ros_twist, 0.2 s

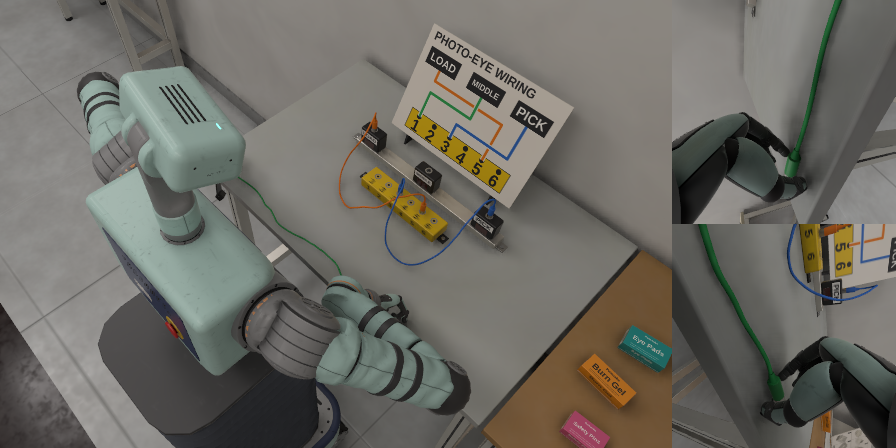R 314 -229 11, 1 -55 -84, 100 1 0, 18, tips 12 18 104, 13 60 105, 6 36 62. L 319 433 11, 0 58 -81, -100 0 0, 17, tips 12 -19 104, 12 -60 105, 6 -36 62. Base. Camera -157 -516 1212, 39 41 -83, 73 -69 0

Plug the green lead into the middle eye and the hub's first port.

right_twist: {linear: {x: 0.000, y: 0.000, z: 0.000}, angular: {x: 0.00, y: 0.00, z: 0.00}}
right_gripper: {position: 0.011}
right_thumb: {thumb_x: 0.000, thumb_y: 0.010, thumb_z: 0.000}
right_index: {index_x: -0.003, index_y: 0.000, index_z: 0.002}
right_middle: {middle_x: 0.000, middle_y: 0.000, middle_z: 0.000}
left_twist: {linear: {x: -0.001, y: -0.003, z: -0.002}, angular: {x: 0.00, y: 0.00, z: 0.00}}
left_gripper: {position: 0.000}
left_thumb: {thumb_x: -0.001, thumb_y: -0.021, thumb_z: -0.003}
left_index: {index_x: 0.000, index_y: 0.015, index_z: -0.004}
left_middle: {middle_x: 0.000, middle_y: 0.000, middle_z: 0.000}
cmd_vel: {linear: {x: 0.000, y: 0.000}, angular: {z: 0.00}}
